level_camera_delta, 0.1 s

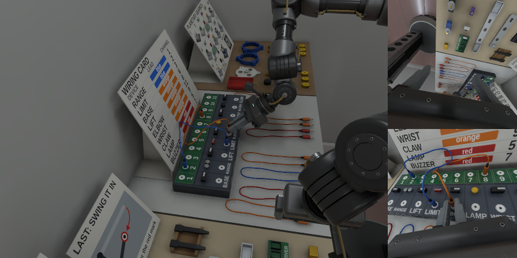R 77 674 834, -79 61 -3, -4 0 100, 12. L 173 495 339, 10 91 41, -97 0 23, 100. Base. Camera 739, -5 63 78, 100 8 0

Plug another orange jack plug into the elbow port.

R500514500500500499489 L499501500500500500500 B500500500
